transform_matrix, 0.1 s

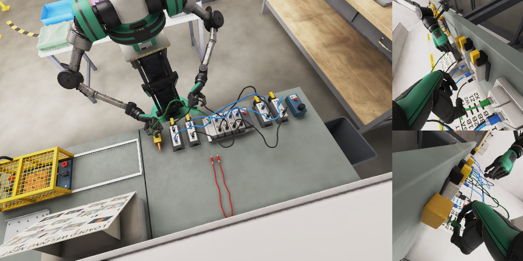R 517 -158 90, 98 -17 -12, 17 98 3, 3, tips 18 34 106, 19 57 108, 6 46 63, -10 43 56, -22 42 51. L 498 124 129, 97 -4 -24, 4 100 0, 10, tips 18 -29 107, 17 -65 108, 6 -44 74, -10 -40 66, -21 -39 59. Base. Camera 1048 -60 992, -45 11 -89, 41 91 -9
right matrix: -0.110 0.173 0.979 0.517 0.050 0.985 -0.168 -0.158 -0.993 0.031 -0.117 0.090; gripper: 0.003; thumb: 0.018 0.034 0.106; index: 0.019 0.057 0.108; middle: 0.006 0.046 0.063; ring: -0.010 0.043 0.056; little: -0.022 0.042 0.051
left matrix: -0.243 0.041 0.969 0.498 0.008 0.999 -0.040 0.124 -0.970 -0.002 -0.243 0.129; gripper: 0.010; thumb: 0.018 -0.029 0.107; index: 0.017 -0.065 0.108; middle: 0.006 -0.044 0.074; ring: -0.010 -0.040 0.066; little: -0.021 -0.039 0.059
base: 0.000 0.000 0.000

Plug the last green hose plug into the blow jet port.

right matrix: -0.112 0.172 0.979 0.516 0.050 0.985 -0.168 -0.158 -0.992 0.030 -0.119 0.085; gripper: 0.000; thumb: 0.019 0.041 0.103; index: 0.020 0.048 0.103; middle: 0.006 0.046 0.062; ring: -0.011 0.042 0.056; little: -0.021 0.042 0.051
left gripper: 0.009; index: 0.018 -0.065 0.108; middle: 0.006 -0.044 0.073
